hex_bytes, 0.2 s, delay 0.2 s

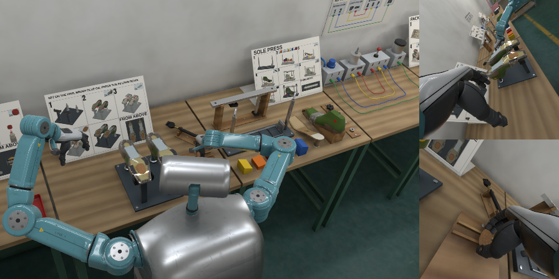R 90 1405 1322, 0 100 0, -21 0 98, 41, tips 15 17 125, 21 73 125, 4 73 125. L -366 1140 1033, 0 100 0, -62 0 -78, 85, tips 15 3 125, 21 -97 125, 4 -97 125. Base. Camera 1433, 7 70 71, 100 -9 0

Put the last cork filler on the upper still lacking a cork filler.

801801773800800800B987FF8228087F47F68038007F48018008008008008008001CA800800800800800800800800800800800800
